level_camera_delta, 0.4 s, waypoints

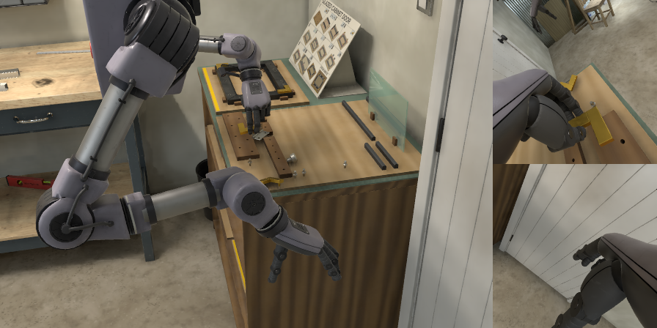R 79 750 845, 1 100 -10, 97 2 22, 96, tips 15 -12 123, 26 105 124, 5 106 125, -16 106 122, -40 102 103. L -15 740 1471, 0 100 1, -18 -1 98, 12, tips 14 -33 124, 22 -61 126, 5 -61 125, -12 -42 57, -28 -40 52. Base. Camera 843, -2 51 86, 100 4 0

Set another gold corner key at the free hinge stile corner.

R500500499500500500500 L500493499499500500488t503478492i499513496m500510496r500499499l500500500 B500500500
